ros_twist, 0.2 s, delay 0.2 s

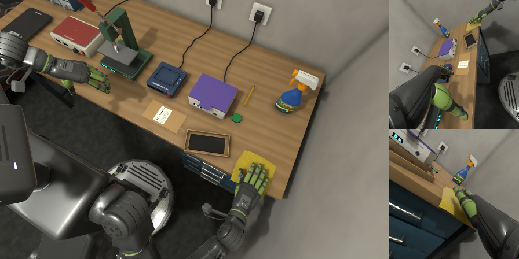R 310 -508 751, 47 -3 -88, 88 -5 47, 28, tips 57 103 75, 27 142 98, 5 151 105, -18 143 99, -40 123 85. L 302 127 970, 1 -1 -100, -57 82 -2, 96, tips 15 12 123, 21 -106 124, 4 -106 125, -13 -107 122, -28 -104 102. Camera 143 -374 1545, 33 18 -93, 48 -88 0

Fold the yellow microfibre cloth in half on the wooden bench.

right_twist: {linear: {x: -0.040, y: -0.014, z: 0.043}, angular: {x: -0.03, y: -0.20, z: 0.09}}
right_gripper: {position: 0.029}
right_thumb: {thumb_x: 0.005, thumb_y: 0.002, thumb_z: 0.001}
right_index: {index_x: 0.000, index_y: 0.000, index_z: 0.000}
right_middle: {middle_x: 0.000, middle_y: 0.000, middle_z: 0.000}
right_ring: {ring_x: 0.000, ring_y: 0.000, ring_z: 0.000}
right_little: {little_x: 0.005, little_y: -0.006, little_z: 0.001}
left_twist: {linear: {x: -0.003, y: 0.002, z: 0.001}, angular: {x: 0.00, y: 0.00, z: 0.00}}
left_gripper: {position: 0.096}
left_thumb: {thumb_x: 0.000, thumb_y: 0.000, thumb_z: 0.000}
left_index: {index_x: 0.000, index_y: 0.000, index_z: 0.000}
left_middle: {middle_x: 0.000, middle_y: 0.000, middle_z: 0.000}
left_ring: {ring_x: 0.000, ring_y: 0.000, ring_z: 0.000}
left_little: {little_x: 0.000, little_y: 0.000, little_z: 0.000}
